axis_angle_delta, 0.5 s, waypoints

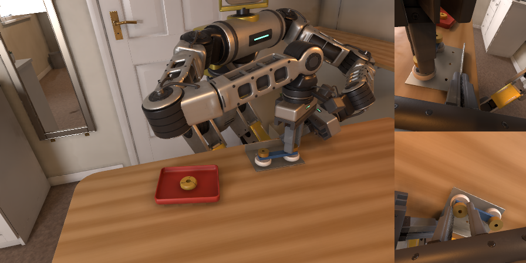R 362 -211 826, 0 0 -100, 7 -100 0, 25. L 317 -165 802, -50 -74 -45, -83 56 0, 3. Base. Camera 612 -709 1189, -67 55 -51, 67 73 -9

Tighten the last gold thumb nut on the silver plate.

right position: 0.0 0.0 0.0; rotation: 0.00 0.00 -1.00 56.5; gripper: 0.0
left position: 0.0 0.0 0.0; rotation: -0.75 -0.45 0.49 0.1; gripper: 0.0
base: 0.0 0.0 0.0
